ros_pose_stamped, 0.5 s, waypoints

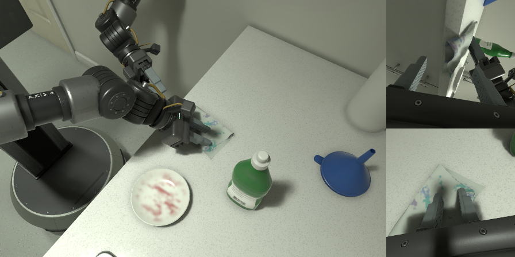R 651 216 19, 60 42 -69, 57 -82 0, 26. L 474 255 10, 91 -26 -31, 30 -8 95, 77. Camera 824 -94 651, -29 42 -86, 82 57 1
right_pose: {position: {x: 0.6508, y: 0.2157, z: 0.0188}, orientation: {x: -0.876, y: -0.275, z: -0.378, w: 0.120}}
right_gripper: {position: 0.0264}
left_pose: {position: {x: 0.4742, y: 0.2554, z: 0.0100}, orientation: {x: 0.646, y: 0.488, z: 0.352, w: 0.470}}
left_gripper: {position: 0.0765}

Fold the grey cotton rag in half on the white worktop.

right_pose: {position: {x: 0.6531, y: 0.2170, z: 0.0159}, orientation: {x: -0.876, y: -0.275, z: -0.378, w: 0.120}}
left_pose: {position: {x: 0.4742, y: 0.2555, z: 0.0099}, orientation: {x: 0.646, y: 0.488, z: 0.352, w: 0.470}}
